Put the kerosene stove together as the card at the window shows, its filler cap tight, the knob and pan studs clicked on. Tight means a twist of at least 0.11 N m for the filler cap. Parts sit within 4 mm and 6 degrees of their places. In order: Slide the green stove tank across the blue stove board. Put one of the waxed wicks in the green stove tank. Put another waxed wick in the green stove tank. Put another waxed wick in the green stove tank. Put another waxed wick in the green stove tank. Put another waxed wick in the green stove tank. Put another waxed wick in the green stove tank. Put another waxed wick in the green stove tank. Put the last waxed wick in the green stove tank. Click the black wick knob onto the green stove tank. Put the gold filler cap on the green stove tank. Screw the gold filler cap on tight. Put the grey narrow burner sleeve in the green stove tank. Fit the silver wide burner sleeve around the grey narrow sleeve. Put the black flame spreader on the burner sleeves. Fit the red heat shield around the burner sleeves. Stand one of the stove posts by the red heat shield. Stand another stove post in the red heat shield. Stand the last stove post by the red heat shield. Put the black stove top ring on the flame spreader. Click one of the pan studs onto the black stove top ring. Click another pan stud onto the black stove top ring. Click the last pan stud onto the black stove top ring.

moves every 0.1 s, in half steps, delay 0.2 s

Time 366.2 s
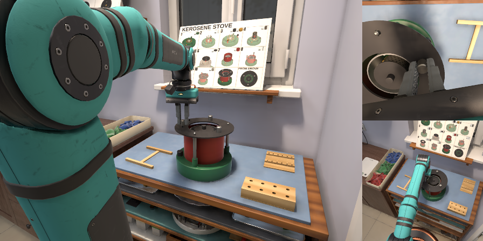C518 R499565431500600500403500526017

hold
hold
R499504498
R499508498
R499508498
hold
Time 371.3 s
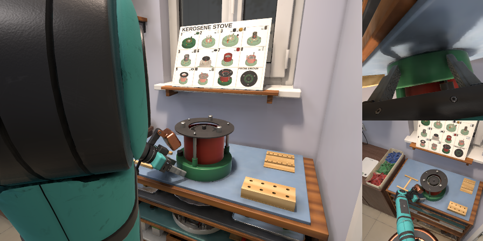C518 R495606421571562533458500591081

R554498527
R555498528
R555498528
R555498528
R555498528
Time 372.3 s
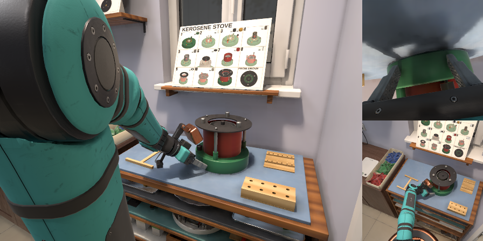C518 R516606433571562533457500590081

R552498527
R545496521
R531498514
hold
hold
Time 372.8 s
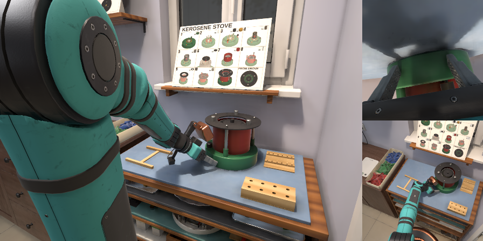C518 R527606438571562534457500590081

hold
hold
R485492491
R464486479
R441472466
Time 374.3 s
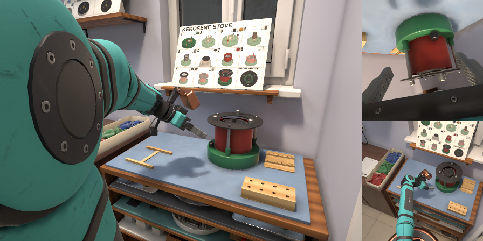C518 R512569430571561534457500590110

R492436494
R495464497
hold
hold
R499498497
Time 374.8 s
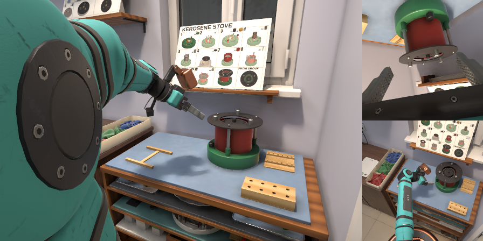C518 R510554429571561534457500590110

hold
hold
hold
hold
hold
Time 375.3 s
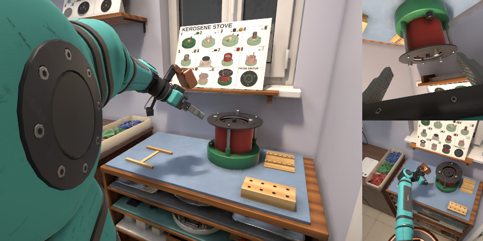C518 R510553429571561534457500590110

hold
hold
hold
hold
hold
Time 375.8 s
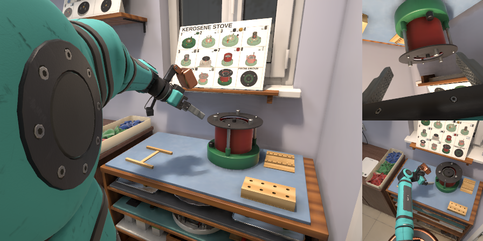C518 R510553429571561534457500590110

done
